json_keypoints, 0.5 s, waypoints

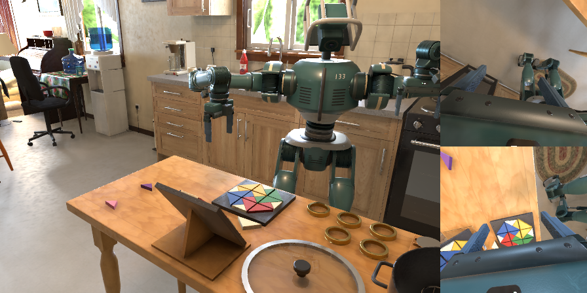R 436 -335 203, 0 0 -100, -94 35 0, 110. L 255 318 282, 0 0 -100, 0 -100 0, 110. Base. Camera 1506 12 590, -89 -29 -36, -30 95 -1
{"right": {"points": [436.1, -335.5, 322.8, 496.7, -358.2, 202.8, 375.4, -312.8, 202.8]}, "left": {"points": [254.5, 318.5, 402.3, 254.6, 253.4, 282.3, 254.5, 383.4, 282.2]}, "base": [0.0, 0.0, 0.000]}

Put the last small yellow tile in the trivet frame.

{"done": true}
